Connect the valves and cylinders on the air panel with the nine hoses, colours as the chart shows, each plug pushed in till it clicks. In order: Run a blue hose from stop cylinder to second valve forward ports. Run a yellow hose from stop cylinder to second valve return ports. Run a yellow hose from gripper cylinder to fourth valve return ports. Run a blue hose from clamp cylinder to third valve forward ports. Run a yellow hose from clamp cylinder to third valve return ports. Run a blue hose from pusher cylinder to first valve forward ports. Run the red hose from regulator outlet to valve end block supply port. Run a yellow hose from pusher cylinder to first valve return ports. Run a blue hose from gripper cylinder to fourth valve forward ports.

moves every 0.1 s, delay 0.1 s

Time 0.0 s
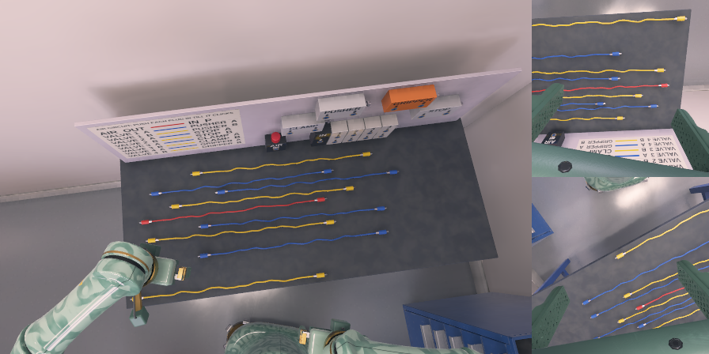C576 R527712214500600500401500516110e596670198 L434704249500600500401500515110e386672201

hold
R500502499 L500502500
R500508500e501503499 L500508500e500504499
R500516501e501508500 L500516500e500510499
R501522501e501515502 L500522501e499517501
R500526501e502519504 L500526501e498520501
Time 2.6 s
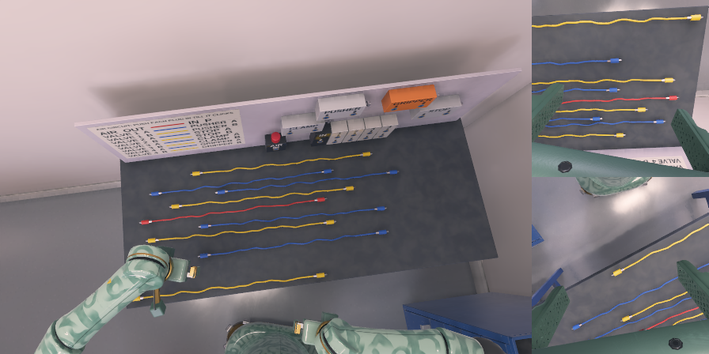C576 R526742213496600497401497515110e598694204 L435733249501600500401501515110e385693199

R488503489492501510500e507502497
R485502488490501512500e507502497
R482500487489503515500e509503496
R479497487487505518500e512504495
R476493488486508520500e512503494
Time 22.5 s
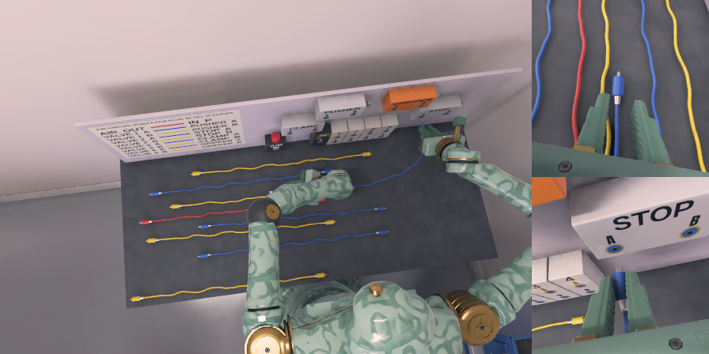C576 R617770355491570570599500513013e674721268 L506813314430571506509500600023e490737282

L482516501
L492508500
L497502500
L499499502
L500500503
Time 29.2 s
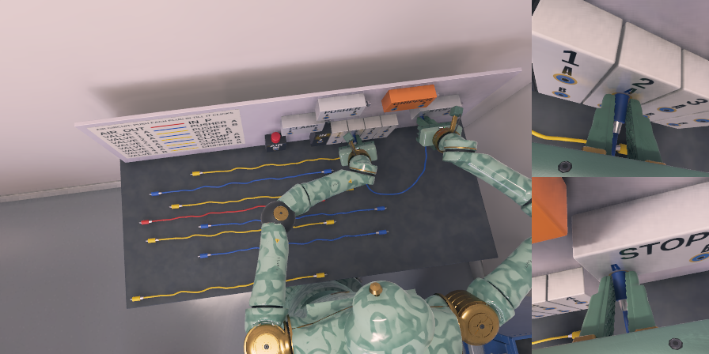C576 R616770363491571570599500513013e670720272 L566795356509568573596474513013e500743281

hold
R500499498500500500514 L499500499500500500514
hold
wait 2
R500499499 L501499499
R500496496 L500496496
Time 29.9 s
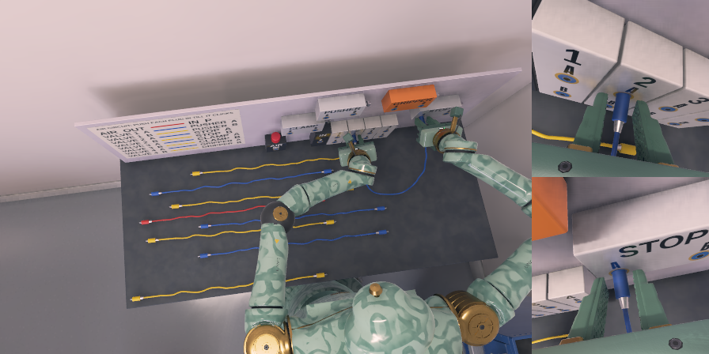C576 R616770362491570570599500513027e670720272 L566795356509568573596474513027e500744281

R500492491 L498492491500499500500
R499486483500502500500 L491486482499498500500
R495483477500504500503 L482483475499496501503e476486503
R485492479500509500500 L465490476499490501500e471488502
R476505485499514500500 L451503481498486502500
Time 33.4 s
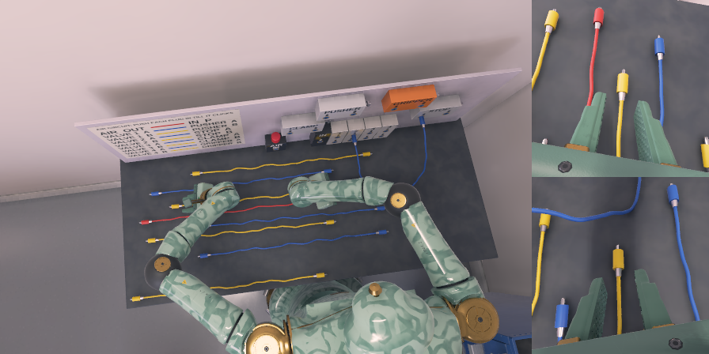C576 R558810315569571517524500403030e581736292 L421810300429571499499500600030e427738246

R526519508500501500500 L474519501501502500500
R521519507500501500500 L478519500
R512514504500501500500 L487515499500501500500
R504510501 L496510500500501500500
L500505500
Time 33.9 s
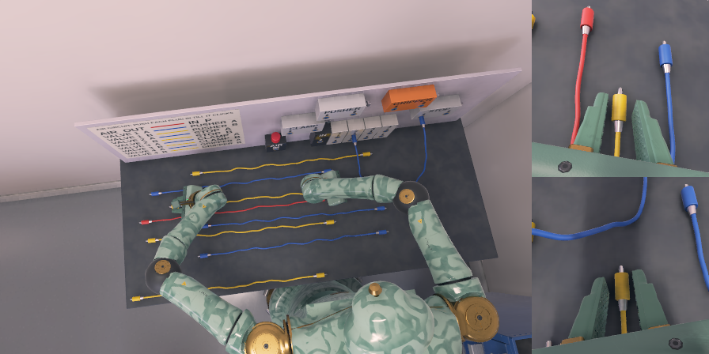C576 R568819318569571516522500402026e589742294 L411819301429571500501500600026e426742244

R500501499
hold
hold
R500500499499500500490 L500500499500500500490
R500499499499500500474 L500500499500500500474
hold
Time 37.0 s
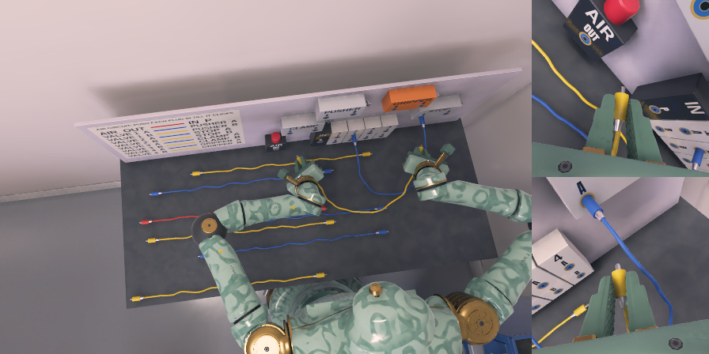C576 R614771338520571567596499471013e669726274 L522789336497566575572449547013e456739273

R530491517501484500500 L555515510506515494500
R529493518501484500500 L553519508506514494500e527518507
R528496520500485500500 L551523509506514494500e528519505
R525500523500486500500 L548526512505514494500e529520503
R520504526501489500500 L540525517503511495500
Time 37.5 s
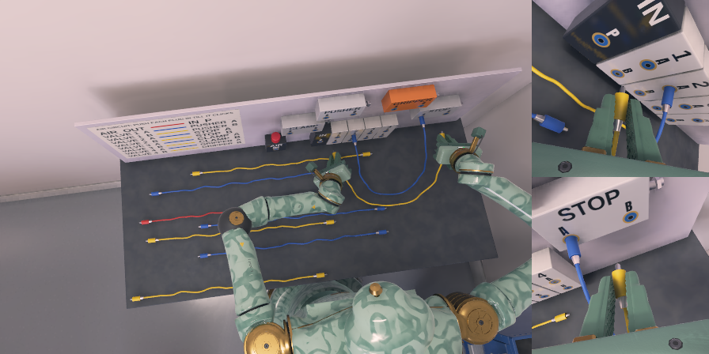C576 R630767348500571570600499500013e681728258 L552798342525557578575438522013e472749277

R514508527501492501500 L531522520502508496500
R505507521 L517514517502505498500
R500506513500498500500 L506507512
L500502506
hold
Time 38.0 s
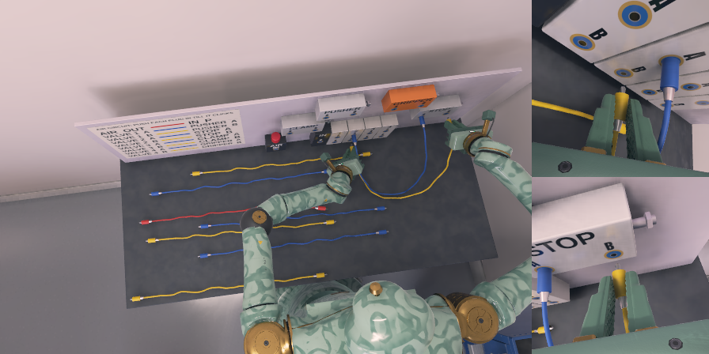C576 R637770360491571570599500513013e680729260 L567808350538552576574433509013e485755278

R499500499 L499500500
hold
hold
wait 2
R499498499
hold
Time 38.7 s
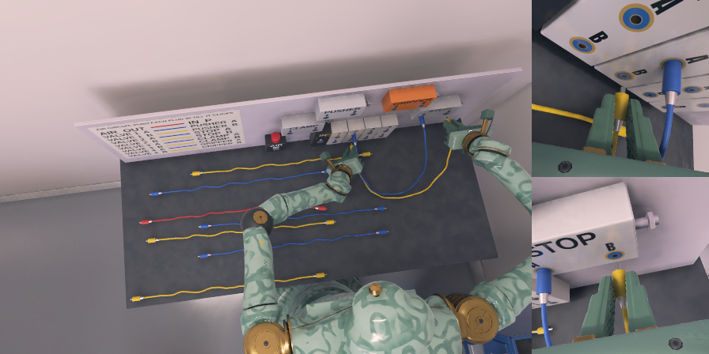C576 R637770360491571570599500513013e680729260 L567808351538552576574433509013e486755278

hold
hold
R500500500 L500499501
R500500502 L499499503
R499500504 L499499504499500500500
R499499504 L499499505
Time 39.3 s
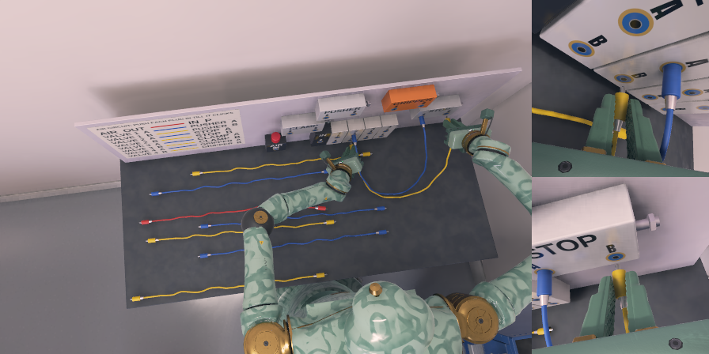C576 R637770361491571570599500513013e679729260 L567808352538552576574433509013e486755278

R499499504 L499499505
R499499504 L499500505
R499499505 L499500505
R499500506 L499499506
R499500507 L499500507
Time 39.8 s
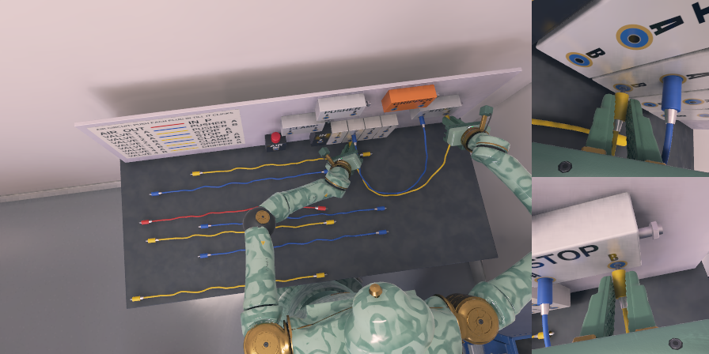C576 R636770363491571570599500513013e678729263 L566808354538553576574433510013e487754279

R499500508 L499500509
R498500510 L499500511
R498500511 L499500512
hold
R499500506 L499500507
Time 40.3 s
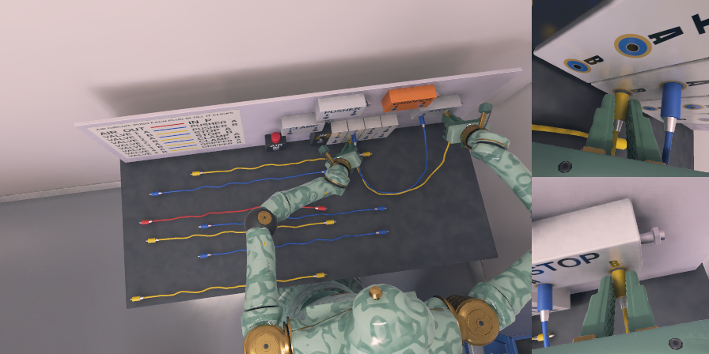C576 R636770365491572569599500513013e677729265 L566808356538554575574433510013e488753279

R500500502 L500499502
R500500500 L500499500
R500500498 L500499498
hold
hold
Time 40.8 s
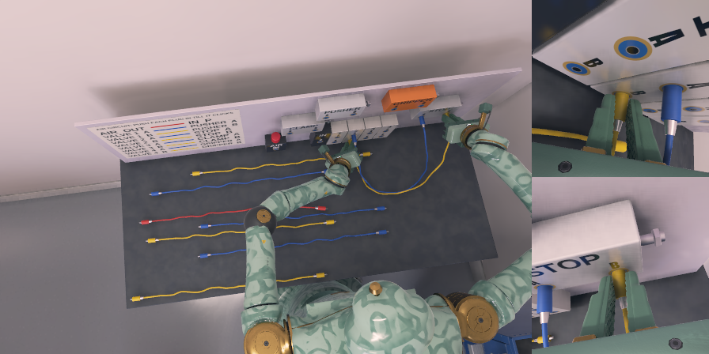C576 R636770365491571570599500513013e677730264 L566808356538553576574433510013e488753279

R500500499500500500514 L500499498500500500514
hold
hold
R500499499
R500498498 L499499499
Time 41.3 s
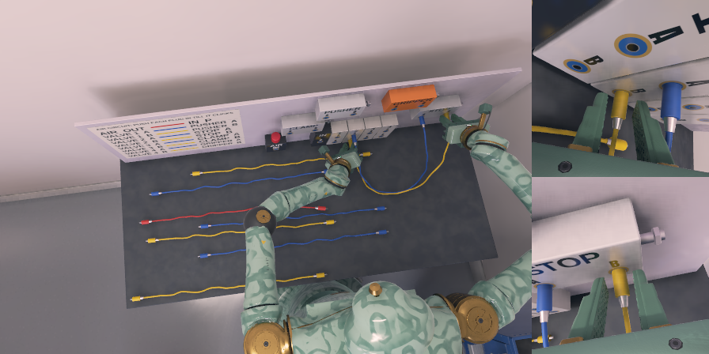C576 R636770364491571570599500513027e678730264 L566808356538553576574433510027e488753279

R500495495 L498497496
R500491491500501500500 L495493490500499500500
R498484482500503500500 L487488482499497501500
R495480475500506500503 L477486477498495502503
R486486476500511500500 L470491482496490505500
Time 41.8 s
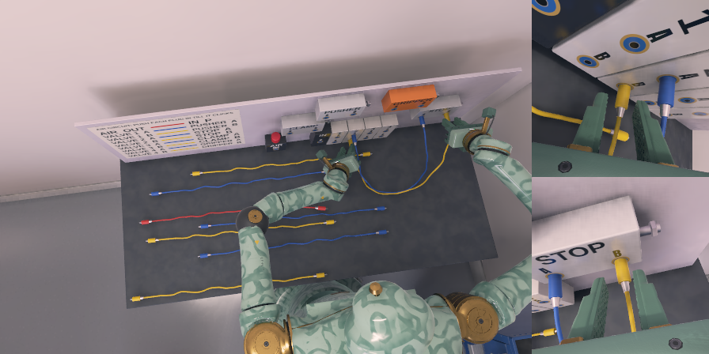C576 R635765358493571570600500510027e679729261 L562804350535554576574434513027e482752278

R479494480499515500500e493492511 L465498489494485507500e489490500
R476500484499517500500 L464503495493484507500
R476502485500518500500 L464504496492483506500
R476504486500518500500 L464504494491483506500
R477506487500518500500 L465503493492483507500
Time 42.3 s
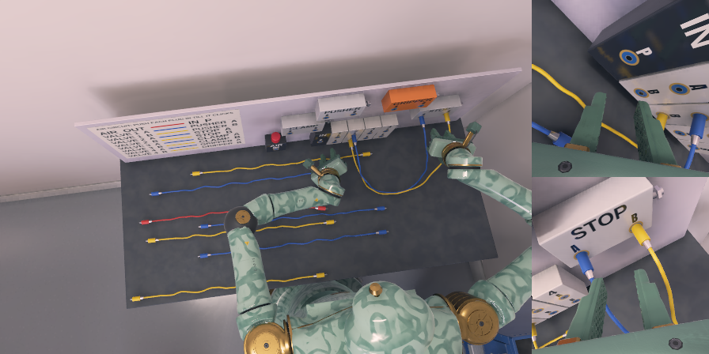C576 R624764349513571569598501481030e676725266 L543804345508566575573445540030e475749278

R478509487499518500500 L464502492492483507500
R480511487499517500500 L464501491492483507500
R481514488499517500500 L463501490492483507500e498492501
R482515489499517500500 L464501489492483507500
R484514491500516500500 L466500489492484506500
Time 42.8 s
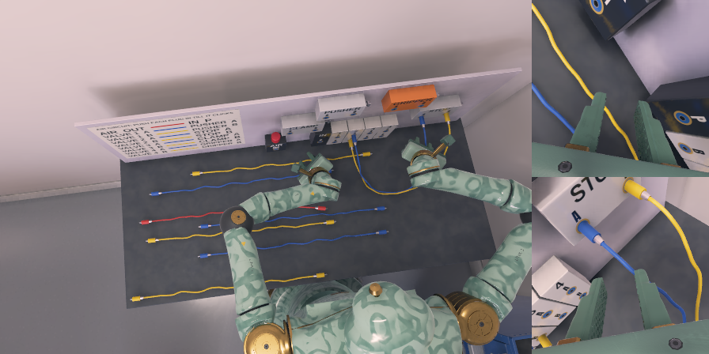C576 R613770342535571561587501450030e662723281 L523805341477575563562462568030e472746278

R486512492500514500500 L470500491493486506500
R491508495500510500500 L479500494495490504500
R496505497500506500500 L488500496497493503500
hold
R500501499 L499500499
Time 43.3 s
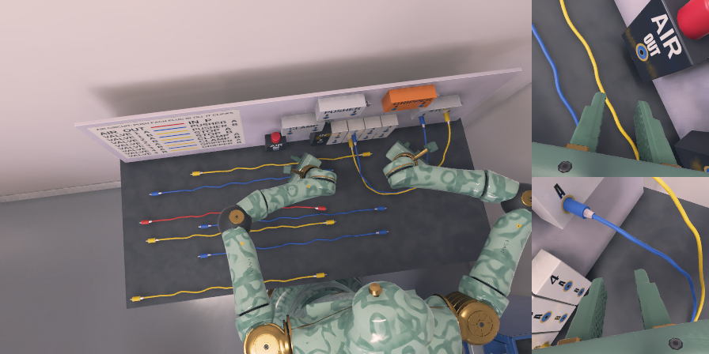C576 R608775340546571553575501434030e650721288 L512805337461577550550473582030e471744278

hold
hold
B500501500
B500510500
B501524499
R496498499500500500500 B501537499
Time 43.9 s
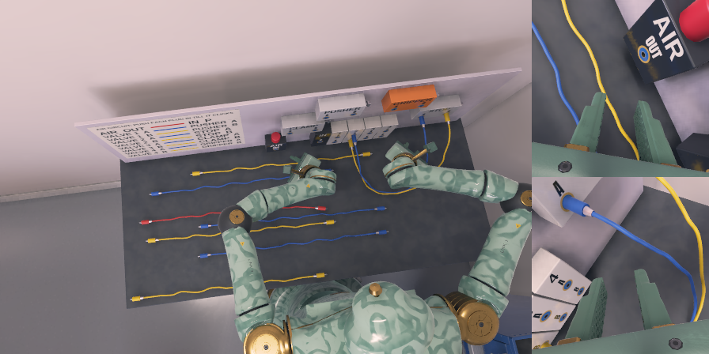C576 R607775340546571553575501434030e648721288 L511805337460577549550473582030e470744278

B502547499
L499499499 B502553498
B502552498
B502548499
B501537499
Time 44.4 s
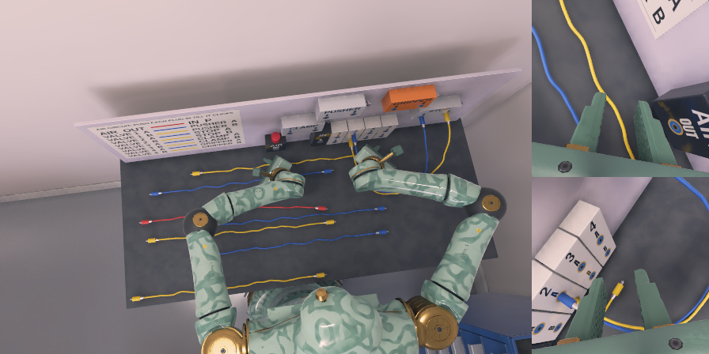C576 R582775337546571553575501434030e623721285 L485805335461577550550473582030e445744276

B500524499
hold
hold
hold
hold
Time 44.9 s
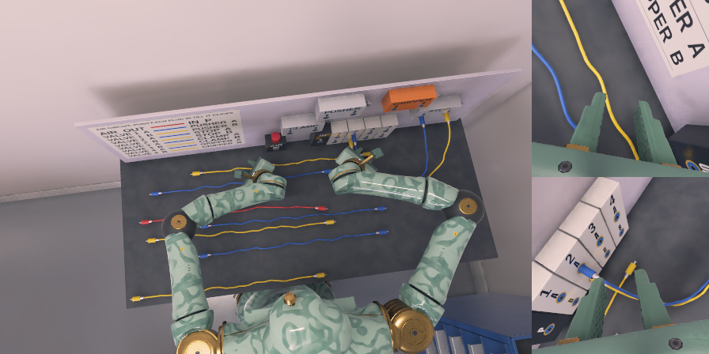C576 R571775336546571553575501434030e613721284 L475805334461577550551473582030e434744275

hold
hold
hold
R498502500500502500500 L497500499499498501500
R496505500500504500500 L491500499499496501500
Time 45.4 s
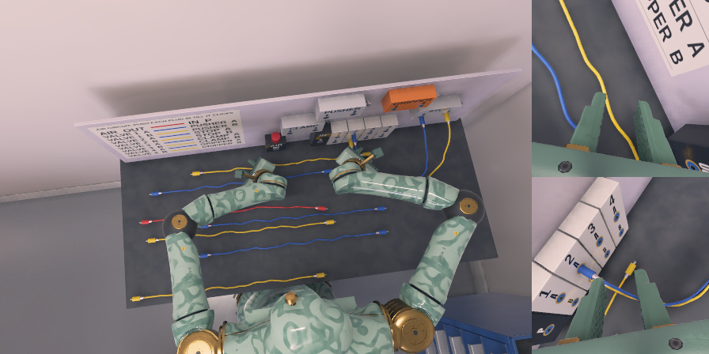C576 R571775336546571553575501434030e613721284 L475805334461577550551473582030e434744275

R492513501500508500500 L482500499497492503500
R487520501500512500500 L474501498495488504500
R484525502500515499500 L468502497494485505500
R483526502500516500500 L464502497494483506500
R483524501500517500500 L464500497494482507500
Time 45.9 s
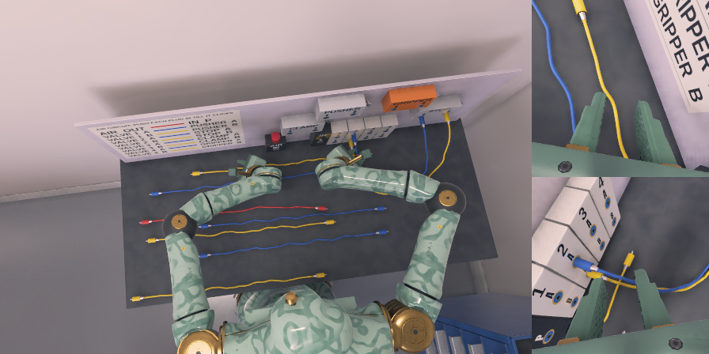C576 R566784337555571544562500421030e600723290 L464806333449578536537482591030e434743275

R484520501499517500500 L466497497494483506500
R485516501499516500500 L468495497494483506500
R486514500500515500500 L469495497494483506500
R487518500500513500500 L474501497494486505500
R490522500500511500500 L479509498496489504500
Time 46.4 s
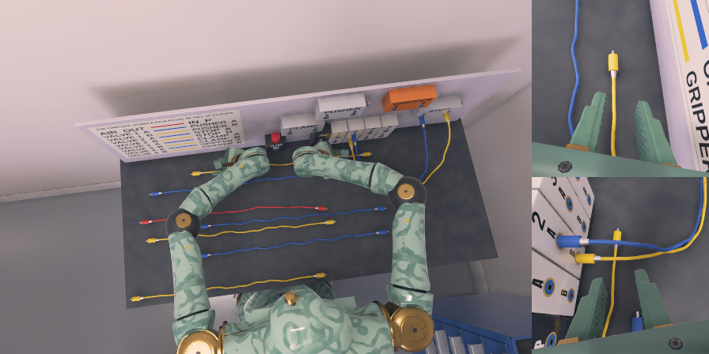C576 R558795338566571524534500406030e580728294 L445805332432573507506495600030e437743276

R494518500500506500500 L488511499498494503500
R498510500 L497508499499498501500
R500503499501500500500 L500503499
hold
hold
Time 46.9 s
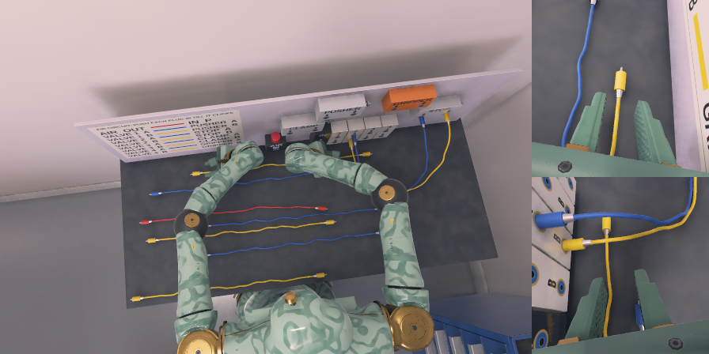C576 R555802338569571516523500403030e573735294 L439809331429571496495500600030e441747276

R500500500
L498500499500500500496
L488506498500501500500
L477514498500503500500
L474519498500503500500
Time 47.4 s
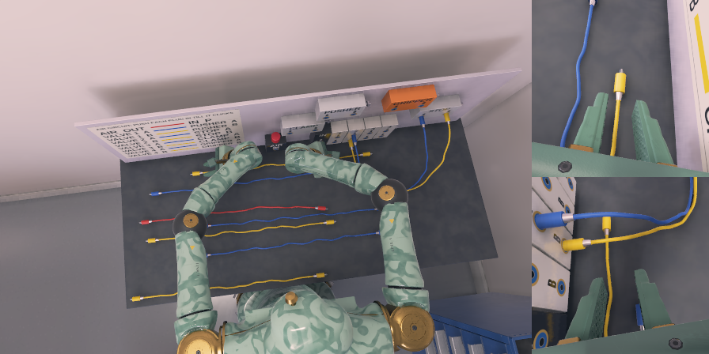C576 R555803338569571517523500403030e573735294 L437811331429571497496500600026e439747275

L477519498500503500500
L486515498
L496510499
L500505500
hold
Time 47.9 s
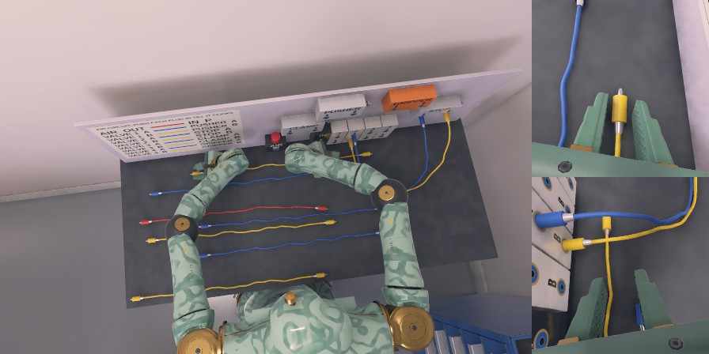C576 R555802338569571517523500403030e573735294 L427820331429571499500501600026e434752273

hold
hold
L500500500501500500490
L500499500501500500474
hold
hold
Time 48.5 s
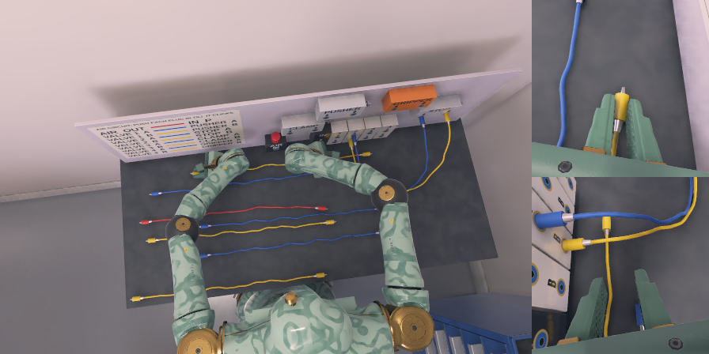C576 R555803338569571517523500403030e573735294 L427820331429570500500500600013e434752273

hold
L500499499
L500495499
R500499499 L500488499
R498499499 L498475499
R496499498 L496462499499499500500e487475502
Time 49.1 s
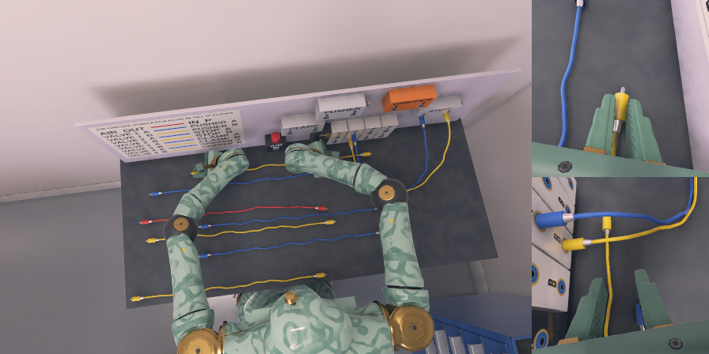C576 R555802338569571517523500403030e573735294 L427818331429571500500499600013e433751273

R493499497 L491452499499498500500e485468501
R492499497 L489447498
R491499497500500501500 L488444497500497500500
R492500498 L488447497
R492500499500500500500 L490453499499498501500
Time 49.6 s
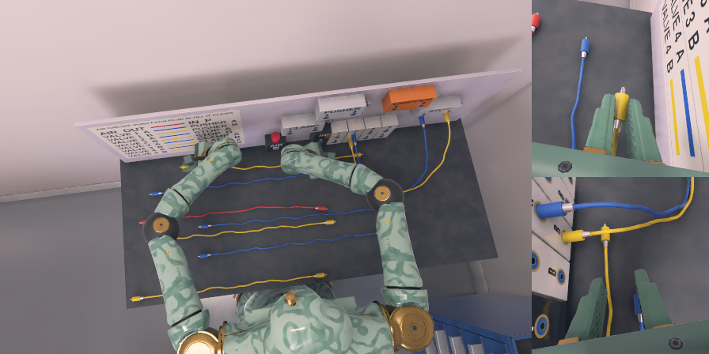C576 R551802337568571517523500403030e570735294 L423792330430571499498499600013e424734272

R492500500 L492463499499498501500
R493499500 L494475499
R496499499 L496487499500499500500
L499494500
hold
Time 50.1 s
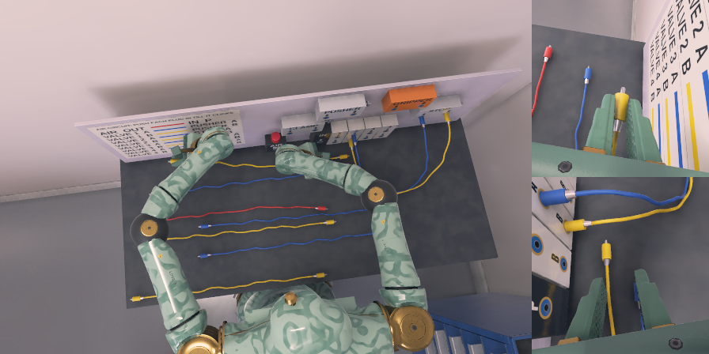C576 R547802337569571517523500403030e566735294 L419775330429571496495500600013e421724271

hold
hold
R509507504500499500508 L500500499
R520515509
R530524513
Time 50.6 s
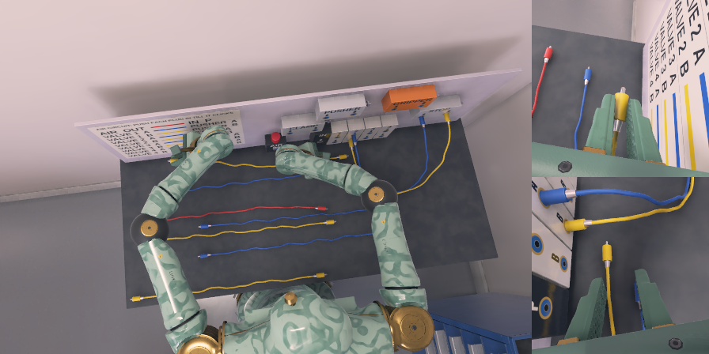C576 R548803338568571517524500403038e567736294 L419775330429571496495500600013e421724271

R534528515500499500500
R529527513
R520523509500499500500
R509516504
R503510500
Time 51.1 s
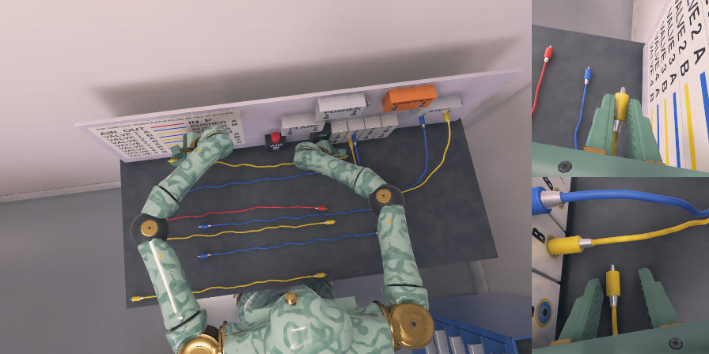C576 R563817345569571517525499403038e574746292 L419775330429571496495500600013e421724271

R500504499
hold
hold
R500500499500500500478
R500500499500500500462
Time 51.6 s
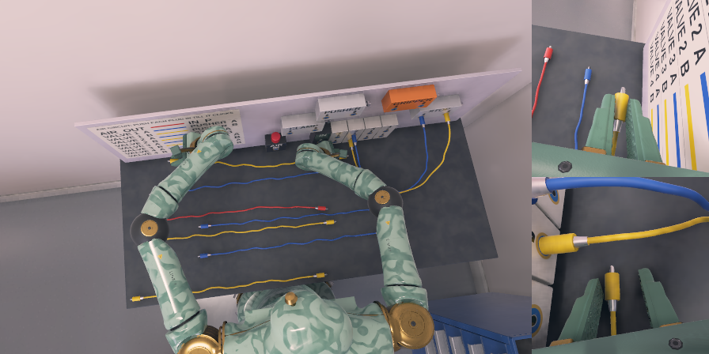C576 R564820345569571518525500403037e574748292 L419775330429571496495500600013e421724271

hold
R500499499
hold
R500498500 L500498499
R499491500 L501491499
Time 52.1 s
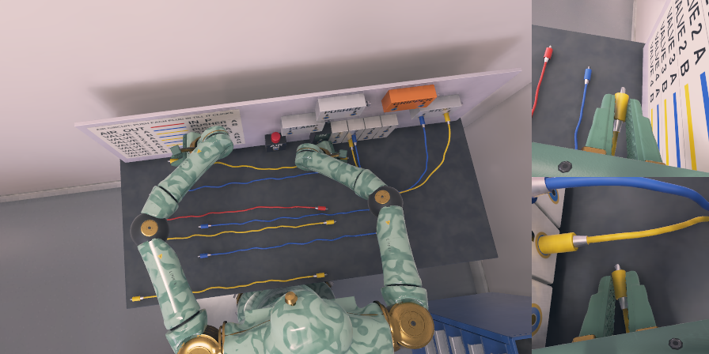C576 R564820345569571518525500403013e574748292 L419775330429571496495500600013e421724271

R498483498500498500500 L504484500501501500500
R496473491500493500500 L515483499502504500500
R494465485501487501500 L527486499503508500500
R495466481501484501500 L533493498504511499500
R495470479501482500500 L535499499505512499500
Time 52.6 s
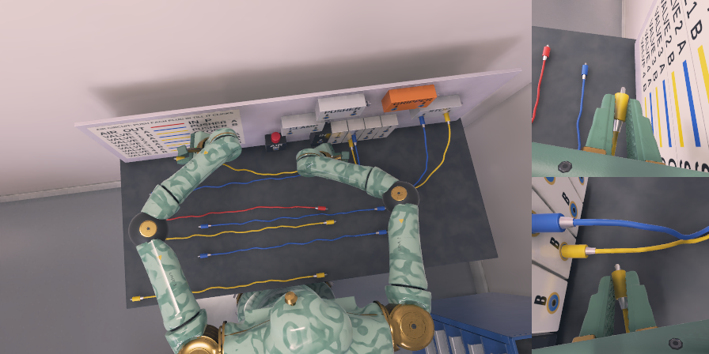C576 R562807341564571529539501408013e582739293 L427768330430571505504496600013e422719271

R493473480501482500500 L536503499505512499500
R492473483500482500500 L537504499505513498500
R491472487500481500500 L538504500506513498500
R489471492500481501500 L538505501506513498500
R487471498500481501500 L539506502505513498500
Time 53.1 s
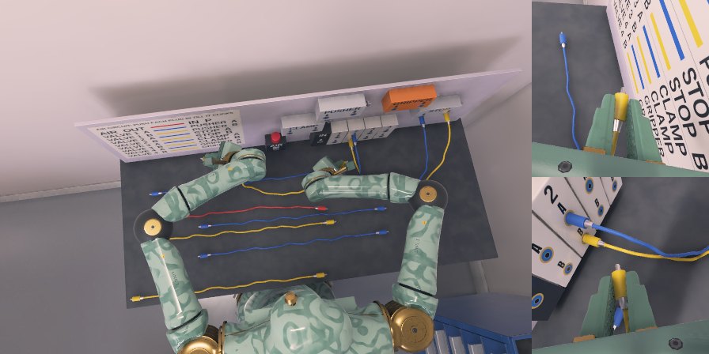C576 R556790331548571551571503430013e596726291 L450770330436570531529485594013e426719273

R485469504500481500500 L541506503505513497500e511513506
R483468510500481499500 L541507503505513497500
R481468514500481500500 L541508504506513497500
R482469517500481500500 L541507505506512497500
R483471517501482500500 L540507506505512497500
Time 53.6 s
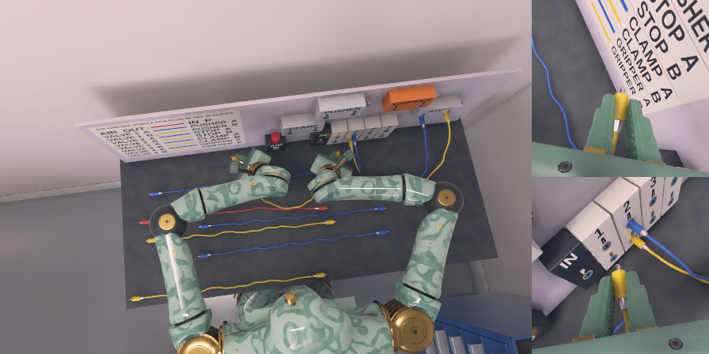C576 R548775336529572563590502457013e601722289 L470774331449569550548475584013e432725275

R487478512501486500500 L530506505504509498500
R492487506500491500500 L517504503503506499500
R496494503 L508502501
R499498501501499500500
hold
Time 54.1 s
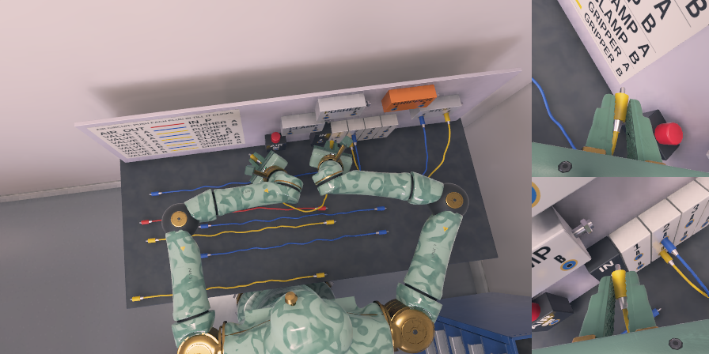C576 R543767341517571568597502474013e604721288 L482777333457568560557469576013e438730277

hold
hold
hold
hold
L499500500
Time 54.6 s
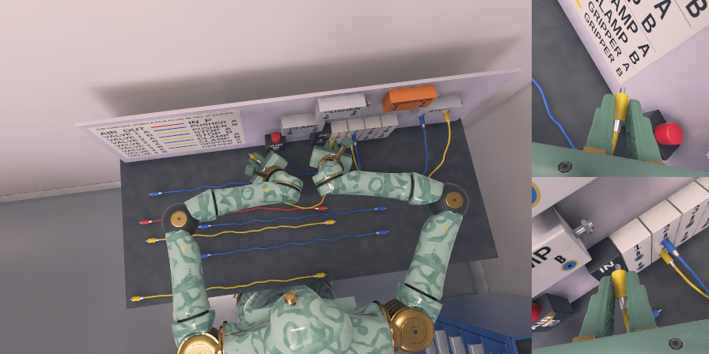C576 R543767341517571568597502474013e604721288 L482777333457568560557470576013e438730277

hold
L499499499
hold
hold
hold
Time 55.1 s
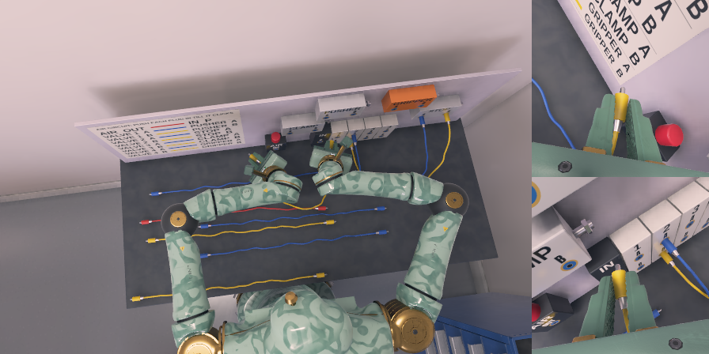C576 R543767341517571568597502474013e604721288 L481777333457568560557470576013e438730277

hold
B500498496
B501492484
B503483467
B504475452
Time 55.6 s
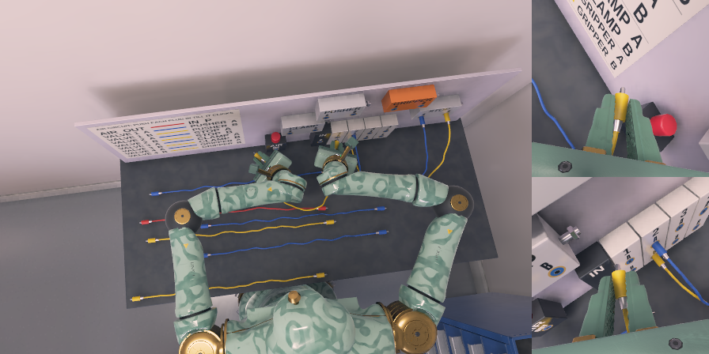C576 R550767341520571568596501471013e607721287 L488777335459568561560469574013e441730279

B504470442
L501499499 B504467436
B504468437
B504470441
B503475452
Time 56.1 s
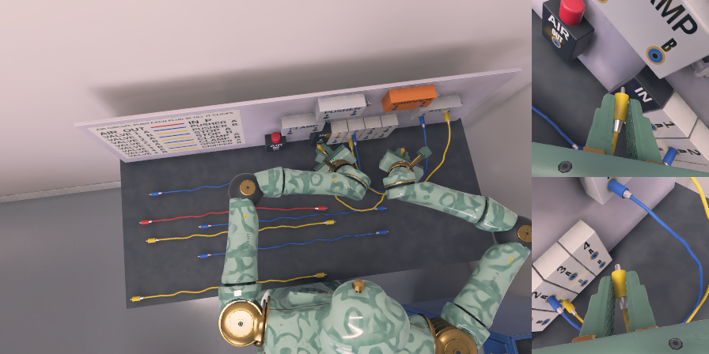C576 R602767333534571562587502450013e643721268 L540777341473568569575470559013e479730297

B502483467
B501492484
hold
hold
hold
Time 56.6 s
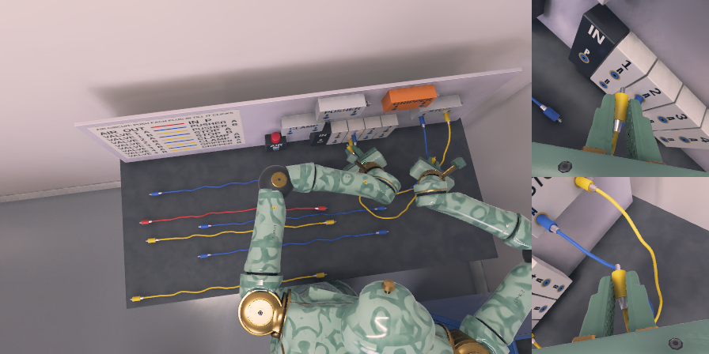C576 R619767327539571559582502443013e658721256 L558777341479568571579469552013e498730302

hold
hold
hold
hold
hold
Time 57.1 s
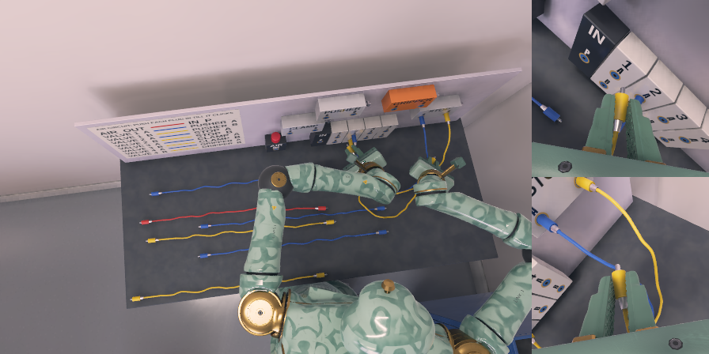C576 R619767327539571559582502443013e658721257 L558777341479568571579470552013e498730302

hold
hold
hold
R498496503500497500500 L505503502501502499500
R496491507500494500500 L511507506501504498500
R493484514500488500500 L521514510502508497500
